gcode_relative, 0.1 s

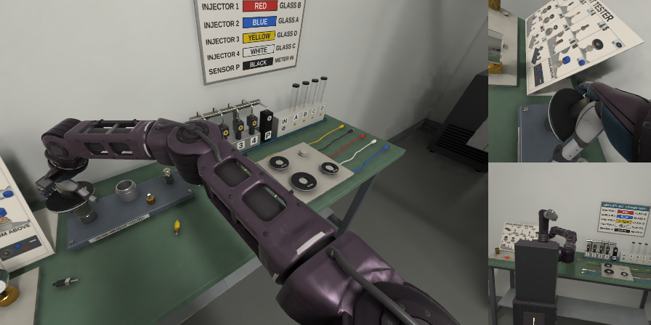R 644 67 116, -3 -2 -100, 76 65 -3, 81, tips 12 -28 91, 18 108 92, 4 108 92, -10 109 89, -25 103 72. Base. Head -39 39. Camera 119 -55 504, 61 -49 -63, -62 -78 0

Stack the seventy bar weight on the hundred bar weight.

G91 G1 X0.2 Y-0.3 Z2.1
